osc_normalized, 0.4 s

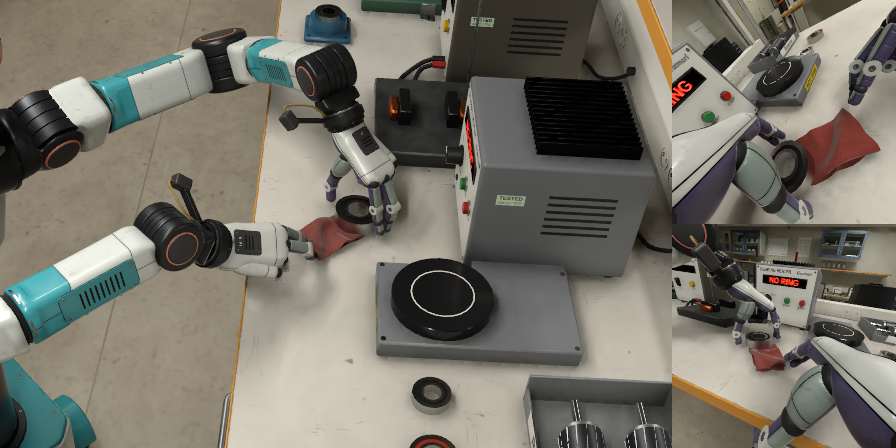R 507 318 27, -31 47 -83, 67 72 16, 93, tips 15 -10 122, 24 104 119, 6 105 123, -9 31 78, -18 32 70. L 520 486 22, -1 -7 -100, -100 -9 2, 90, tips 15 5 122, 24 -100 120, 6 -100 123, -9 -31 78, -18 -32 70. Camera 1336 -419 1075, -51 54 -67, 69 72 5

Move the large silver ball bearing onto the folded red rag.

[0.004, 0.003, 0.002, 0.000, 0.000, 0.000, -1.00, 0.000, 0.000, 0.000, 0.000, 0.000, 0.000, 0.000, 0.000, 0.000, 0.000, 0.000, 0.000, 0.000, 0.000, 0.000, -0.001, 0.004, -0.004, 0.000, 0.000, 0.000, -0.75, 0.001, -0.030, -0.001, 0.000, 0.033, 0.006, 0.000, 0.038, 0.000, 0.000, 0.000, 0.000, 0.000, 0.000, 0.000]
